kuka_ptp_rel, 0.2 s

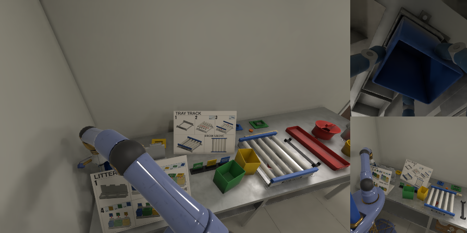R joints -41 58 -5 57 3 65 37, 539 378 137, 1 -3 -100, 100 2 1, 72, tips 0 -40 146, 39 22 147, -41 23 147. Torso joints 590. Base. Camera 24 132 828, 77 -18 -61, -23 -97 0

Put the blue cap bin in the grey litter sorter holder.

PTP_REL {A1 0.00, A2 0.44, A3 0.02, A4 0.04, A5 0.01, A6 -0.48, A7 0.01}
GRIP(56.5)
